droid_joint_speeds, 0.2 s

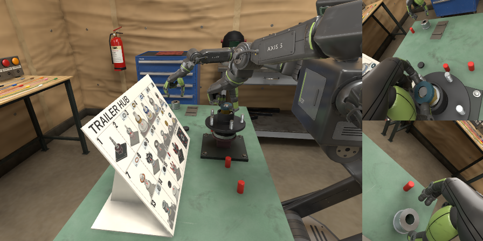R joints 100 46 -99 74 -97 57 -157, 642 -287 80, -1 0 -100, 99 14 -1, 57, tips 15 11 124, 24 83 125, 6 83 125, -10 40 66, -21 39 60. L joints -35 136 48 123 118 -36 21, 392 87 157, -10 -12 -99, -72 69 -1, 21, tips 16 -22 106, 17 -71 108, 6 -44 67, -10 -42 60, -21 -41 54. Torso joints 322. Base. Camera 428 748 423, 16 -89 -43, -99 -17 -2

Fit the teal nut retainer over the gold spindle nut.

[0.00, -0.01, 0.00, -0.01, 0.00, 0.00, 0.00, 0.41, 0.000, 0.000, 0.000, 0.000, 0.000, 0.000, 0.000, 0.000, 0.000, 0.000, 0.000, 0.000, 0.000, 0.000, 0.000, -0.04, 0.00, -0.04, 0.01, -0.04, 0.05, 0.00, 0.81, 0.000, 0.000, 0.000, 0.000, 0.000, 0.000, 0.000, 0.000, 0.000, 0.000, 0.000, 0.000, 0.000, 0.000, 0.000, 0.000, 0.000, 0.000, 0.00]
